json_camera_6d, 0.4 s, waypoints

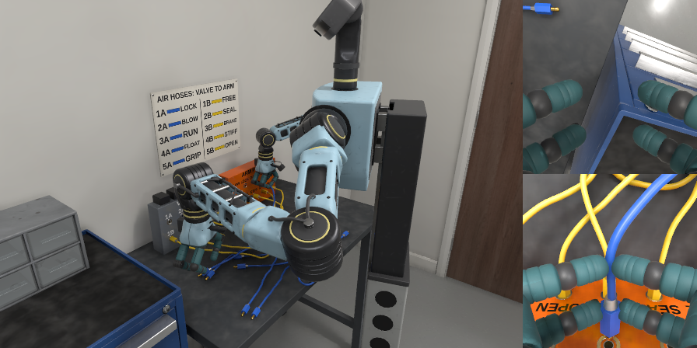R 17 60 1546, 0 92 38, -61 31 -73, 1, tips 19 -8 108, 19 9 108, -19 12 108, -19 -12 107. L -137 218 859, 2 93 37, -34 35 -87, 34, tips 19 25 110, 19 -25 109, -19 -25 109, -19 25 110. Base. Camera 1549, -2 -93 -37
{"right": {"position": [0.017, 0.060, 1.546], "rotation": [0.794, 0.231, -0.563, -0.608, 0.306, -0.732], "gripper": 0.001, "thumb": [0.019, -0.008, 0.108], "index": [0.019, 0.009, 0.108], "middle": [-0.019, 0.012, 0.108], "ring": [-0.019, -0.012, 0.107]}, "left": {"position": [-0.137, 0.218, 0.859], "rotation": [0.941, 0.110, -0.320, -0.338, 0.355, -0.872], "gripper": 0.034, "thumb": [0.019, 0.025, 0.110], "index": [0.019, -0.025, 0.109], "middle": [-0.019, -0.025, 0.109], "ring": [-0.019, 0.025, 0.110]}, "base": [0.000, 0.000, 0.000]}

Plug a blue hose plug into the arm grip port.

{"right": {"position": [0.003, 0.056, 1.557], "rotation": [0.791, 0.240, -0.562, -0.611, 0.303, -0.731], "gripper": 0.000, "thumb": [0.019, 0.003, 0.098], "index": [0.019, -0.008, 0.093], "middle": [-0.019, -0.004, 0.094], "ring": [-0.019, 0.004, 0.095]}, "left": {"position": [-0.138, 0.218, 0.859], "rotation": [0.941, 0.110, -0.320, -0.338, 0.356, -0.871], "gripper": 0.035, "thumb": [0.019, 0.026, 0.110], "index": [0.019, -0.025, 0.109], "middle": [-0.019, -0.026, 0.110], "ring": [-0.019, 0.026, 0.110]}, "base": [0.000, 0.000, 0.000]}
